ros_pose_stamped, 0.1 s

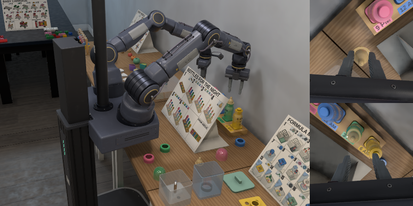R 629 -129 218, 0 0 -100, 60 -80 0, 42. L 648 158 170, -1 0 -100, -79 -61 0, 28. Base. Camera -490 -1265 954, 44 76 -47, 87 -49 3
right_pose: {position: {x: 0.6290, y: -0.1293, z: 0.2181}, orientation: {x: 0.949, y: 0.314, z: 0.000, w: 0.001}}
right_gripper: {position: 0.0421}
left_pose: {position: {x: 0.6476, y: 0.1584, z: 0.1704}, orientation: {x: -0.897, y: 0.442, z: 0.003, w: 0.000}}
left_gripper: {position: 0.0277}
base: {forward: 0.0000, left: 0.0000, turn_left: 0.000}

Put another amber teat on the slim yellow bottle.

right_pose: {position: {x: 0.6106, y: -0.1791, z: 0.2252}, orientation: {x: 0.951, y: 0.310, z: -0.001, w: 0.001}}
left_pose: {position: {x: 0.6646, y: 0.1080, z: 0.1735}, orientation: {x: -0.897, y: 0.442, z: 0.001, w: 0.001}}
left_gripper: {position: 0.0217}
base: {forward: -0.0002, left: -0.0001, turn_left: 0.000}
